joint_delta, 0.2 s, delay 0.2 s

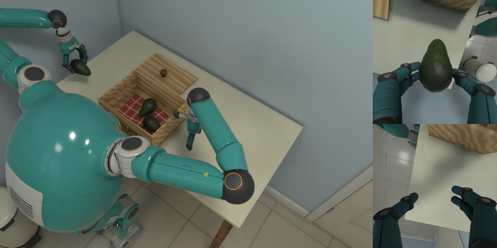R joints 99 106 -60 141 112 -88 40, 312 -295 192, 1 0 -100, 94 33 1, 65, tips 0 -42 145, 12 41 146, -12 41 146. L joints 101 120 -79 135 -70 74 -133, 320 357 156, 3 -12 -99, -98 -18 -1, 58, tips 0 40 145, 12 -35 147, -12 -35 146. Torso joints 425. Base. Camera -207 -582 1135, 48 30 -82, 60 -80 6

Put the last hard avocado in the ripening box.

R500500500500500500499501t500500500i500500500m500500500 L538397575519535555587485t500484498i500513498m500513498
